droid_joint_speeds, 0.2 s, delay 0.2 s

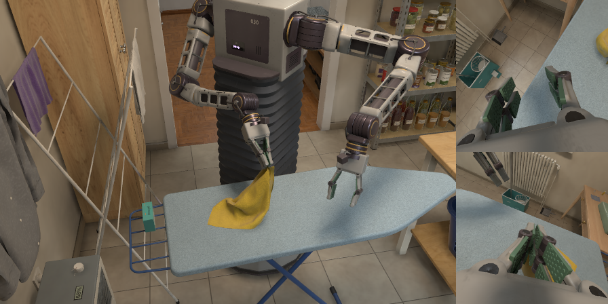R joints 43 -3 -72 92 19 -56 -152, 482 335 1068, 45 68 -59, 83 -56 -1, 3. L joints 103 108 -117 111 -107 49 15, 476 612 1044, 50 6 -87, 10 -99 -1, 60. Torso joints 494. Camera 1423 896 1917, -64 -49 -59, -59 81 -3

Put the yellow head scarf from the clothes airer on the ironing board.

[-0.17, -0.12, -0.27, -0.28, -0.24, 0.32, 0.08, 0.96, 0.00, 0.00, 0.00, 0.00, 0.00, 0.00, 0.00, 0.47, 0.000]
